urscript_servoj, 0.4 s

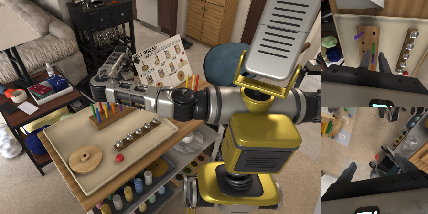R joints 51 85 -24 125 -76 114 -138, 298 -358 294, 0 0 -100, 0 100 0, 110. L joints 89 78 -91 86 -90 88 -48, 422 488 168, 0 0 -100, -83 -56 0, 25. Torso joints 386. Base. Camera -483 281 858, 74 2 -67, 3 -100 0
servoj([0.8924, 1.4772, -0.4216, 2.1888, -1.3325, 1.9870, -2.4142]) # right
rq_move(0) # right
servoj([1.5476, 1.3552, -1.5866, 1.4934, -1.5705, 1.5281, -0.8401]) # left
rq_move(198) # left
set_torso([0.386])
set_base([0.000, 0.000, 0.0000])

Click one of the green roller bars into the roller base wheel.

servoj([0.8864, 1.4827, -0.4242, 2.1914, -1.3348, 1.9778, -2.4169]) # right
servoj([1.4981, 1.3513, -1.6745, 1.4698, -1.5679, 1.3912, -0.8547]) # left
set_torso([0.388])
set_base([0.000, 0.000, 0.0001])
